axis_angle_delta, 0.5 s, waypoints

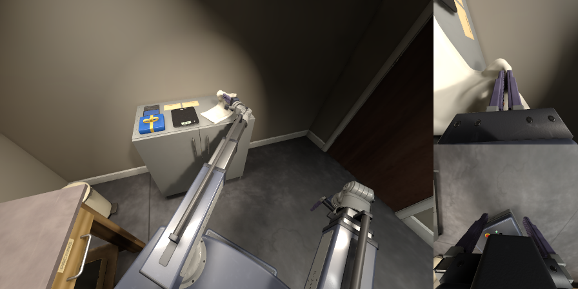R 466 -276 674, -1 0 -100, -53 -85 0, 80. L 880 431 920, 54 84 4, 11 -12 99, 6. Camera 33 38 1377, 63 33 -70, 47 -88 0

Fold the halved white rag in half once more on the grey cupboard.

right position: 0.0 0.0 0.0
left position: -7.7 3.1 -1.1; rotation: -0.64 -0.75 -0.14 27.2; gripper: 0.3
